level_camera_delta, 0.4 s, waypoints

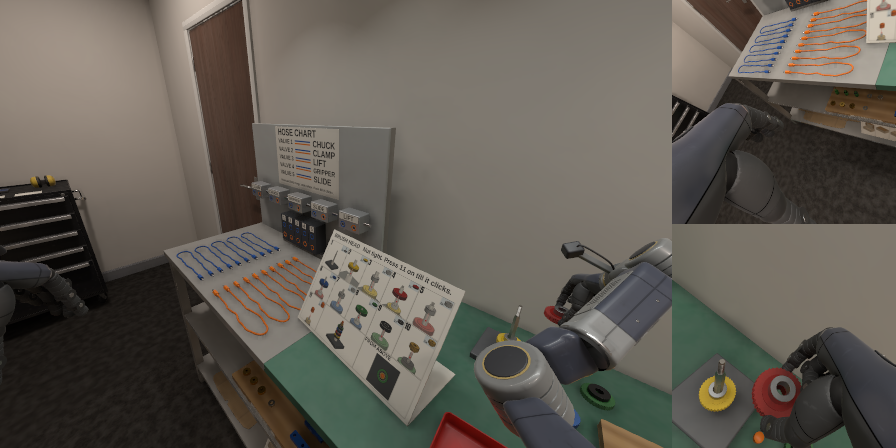R 506 410 496, -22 97 13, 52 0 85, 33, tips 15 14 124, 15 79 125, 6 45 63, -10 43 56, -22 42 51. L -376 262 269, 0 100 0, 9 0 -100, 96, tips 15 12 123, 21 -106 124, 4 -106 125, -13 -107 122, -28 -104 102. Base. Camera 594, 0 37 93, 100 0 0

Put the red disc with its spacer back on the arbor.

R446490543500498500485t501524495i503476495m500500500r500499500l500500500 L500500500 B500500500
